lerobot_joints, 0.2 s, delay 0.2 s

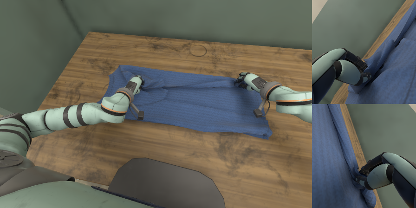R joints 53 71 -67 105 9 -21 62, 574 -232 27, 50 4 -87, 64 66 40, 3, tips 16 35 103, 18 50 105, 4 51 104. L joints 26 54 -48 134 8 -84 94, 463 182 38, 49 4 -87, -87 11 -49, 0, tips 13 -36 103, 17 -49 105, 4 -49 104. Torso joints 208. Base. Head 14 52. Camera 150 18 511, 46 15 -88, 24 -97 -4
{"right_j1.pos": 52.9, "right_j2.pos": 71.2, "right_j3.pos": -67.1, "right_j4.pos": 105.4, "right_j5.pos": 8.7, "right_j6.pos": -21.4, "right_j7.pos": 62.2, "right_grip.pos": 3, "right_thumb_x.pos": 15.9, "right_thumb_y.pos": 35.3, "right_thumb_z.pos": 102.9, "right_index_x.pos": 17.6, "right_index_y.pos": 50.4, "right_index_z.pos": 105.1, "right_middle_x.pos": 3.7, "right_middle_y.pos": 50.7, "right_middle_z.pos": 104.0, "left_j1.pos": 26.4, "left_j2.pos": 54.2, "left_j3.pos": -48.4, "left_j4.pos": 133.6, "left_j5.pos": 8.0, "left_j6.pos": -84.4, "left_j7.pos": 94.3, "left_grip.pos": 1, "left_thumb_x.pos": 13.3, "left_thumb_y.pos": -35.6, "left_thumb_z.pos": 102.9, "left_index_x.pos": 17.4, "left_index_y.pos": -48.7, "left_index_z.pos": 105.1, "left_middle_x.pos": 3.7, "left_middle_y.pos": -48.5, "left_middle_z.pos": 104.0, "t1.pos": 208.5, "forward.pos": 0.0, "left.pos": 0.0, "turn_left.pos": 0.0, "pan.pos": 13.9, "tilt.pos": 52.0}

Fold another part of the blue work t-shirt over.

{"right_j1.pos": 52.9, "right_j2.pos": 71.4, "right_j3.pos": -67.0, "right_j4.pos": 105.7, "right_j5.pos": 8.8, "right_j6.pos": -21.5, "right_j7.pos": 62.2, "right_grip.pos": 0, "right_thumb_x.pos": 14.2, "right_thumb_y.pos": 44.9, "right_thumb_z.pos": 98.9, "right_index_x.pos": 17.2, "right_index_y.pos": 41.3, "right_index_z.pos": 102.1, "right_middle_x.pos": 3.8, "right_middle_y.pos": 49.6, "right_middle_z.pos": 103.3, "left_j1.pos": 24.9, "left_j2.pos": 53.9, "left_j3.pos": -48.8, "left_j4.pos": 134.6, "left_j5.pos": 6.5, "left_j6.pos": -84.9, "left_j7.pos": 94.6, "left_grip.pos": 0, "left_thumb_x.pos": 14.3, "left_thumb_y.pos": -45.5, "left_thumb_z.pos": 98.9, "left_index_x.pos": 16.9, "left_index_y.pos": -38.7, "left_index_z.pos": 101.2, "left_middle_x.pos": 3.7, "left_middle_y.pos": -46.4, "left_middle_z.pos": 103.1, "t1.pos": 208.5, "forward.pos": 0.2, "left.pos": 0.1, "turn_left.pos": 0.0, "pan.pos": 13.9, "tilt.pos": 52.0}
